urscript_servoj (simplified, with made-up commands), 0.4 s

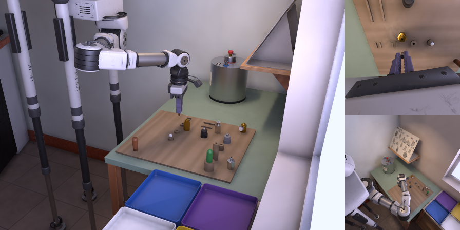R joints 76 96 -97 134 -92 81 49, 580 -54 98, 1 0 -100, 17 -99 0, 10. Torso joints 669. Base. Camera 1095 -1257 741, -37 81 -46, 91 41 0
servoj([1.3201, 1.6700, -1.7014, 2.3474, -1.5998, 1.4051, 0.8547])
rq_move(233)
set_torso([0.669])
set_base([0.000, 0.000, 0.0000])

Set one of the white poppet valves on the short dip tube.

servoj([1.0936, 1.7354, -1.5385, 2.3850, -1.4358, 1.4694, 1.1188])
rq_move(255)
set_torso([0.664])
